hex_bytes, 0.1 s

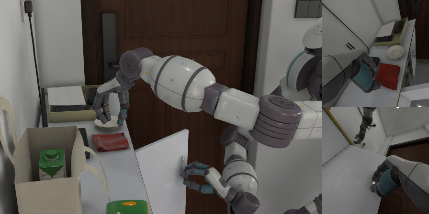R 116 930 1555, -89 19 41, -17 -98 8, 14, tips 24 41 152, 31 74 154, 5 76 154. L -152 609 1398, 0 100 0, 85 0 -53, 34, tips 21 -30 153, 29 -85 154, 6 -85 154. Camera 1679, 1 37 93, 100 -1 0

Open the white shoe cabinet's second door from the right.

87A7DC7337E778A80CFF48008008008008008008067E97FC7FF801800800800800B60800800800800800800800800800
